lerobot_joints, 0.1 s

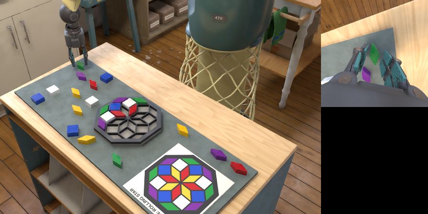R joints 151 25 -36 126 -5 -17 -69, 453 -573 51, -1 0 -100, -53 85 1, 42. Torso joints 654. Base. Camera 1649 229 987, -71 -25 -66, -32 95 -1
{"j1.pos": 151.3, "j2.pos": 25.4, "j3.pos": -35.5, "j4.pos": 125.5, "j5.pos": -5.5, "j6.pos": -17.3, "j7.pos": -69.4, "grip.pos": 38, "t1.pos": 654.3, "forward.pos": 0.0, "left.pos": 0.0, "turn_left.pos": 0.0}

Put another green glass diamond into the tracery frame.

{"j1.pos": 150.6, "j2.pos": 25.8, "j3.pos": -35.3, "j4.pos": 125.4, "j5.pos": -5.5, "j6.pos": -16.6, "j7.pos": -69.3, "grip.pos": 38, "t1.pos": 654.4, "forward.pos": 0.3, "left.pos": 0.0, "turn_left.pos": 0.0}
